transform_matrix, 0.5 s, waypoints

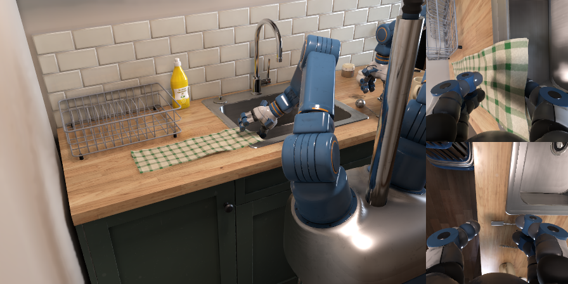R 418 -401 1047, 9 0 -100, 100 0 9, 50, tips 0 -37 116, 15 36 117, -15 36 117. L 555 63 938, 37 69 -62, 0 -67 -74, 51, tips 0 43 116, 15 -30 117, -15 -30 118. Camera -603 672 1604, 81 -33 -48, -39 -92 -5
right matrix: 0.003 0.996 0.090 0.418 1.000 -0.003 -0.001 -0.401 0.000 0.090 -0.996 1.047; gripper: 0.050; thumb: 0.000 -0.037 0.116; index: 0.015 0.036 0.117; middle: -0.015 0.036 0.117
left matrix: 0.928 0.003 0.372 0.555 -0.274 -0.670 0.689 0.063 0.251 -0.742 -0.622 0.938; gripper: 0.051; thumb: 0.000 0.043 0.116; index: 0.015 -0.030 0.117; middle: -0.015 -0.030 0.118

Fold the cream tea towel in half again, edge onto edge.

right matrix: 0.004 0.995 0.097 0.418 1.000 -0.004 0.003 -0.401 0.004 0.097 -0.995 1.047; middle: -0.015 0.035 0.117
left matrix: 0.928 0.003 0.372 0.554 -0.274 -0.670 0.689 0.057 0.251 -0.742 -0.621 0.936; gripper: 0.042; index: 0.015 -0.021 0.117; middle: -0.015 -0.020 0.118
